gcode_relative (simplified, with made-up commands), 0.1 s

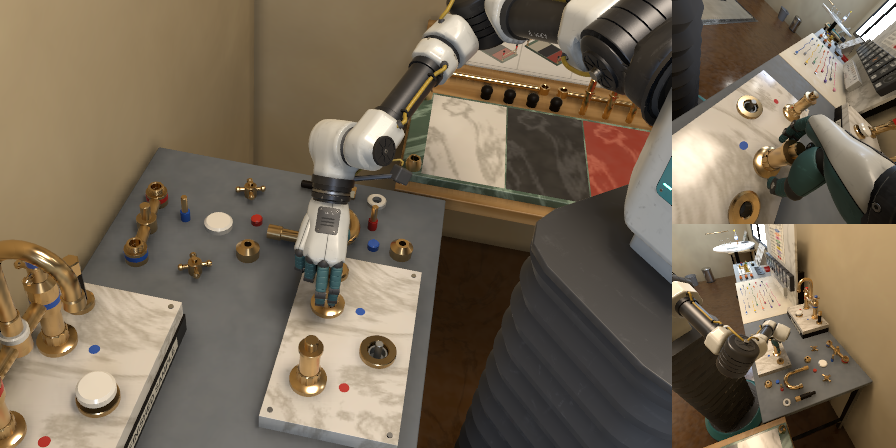R 289 -349 83, 0 -1 -100, 57 82 -1, 54, tips 15 12 124, 24 81 126, 6 81 126, -10 41 66, -21 39 60. Base. Camera 701 304 938, -39 -62 -69, -88 46 8

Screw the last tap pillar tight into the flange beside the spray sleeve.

G91 G1 X-0.1 Y0.4 Z0.2 A0.2 B-0.2 C6.9 S54.3
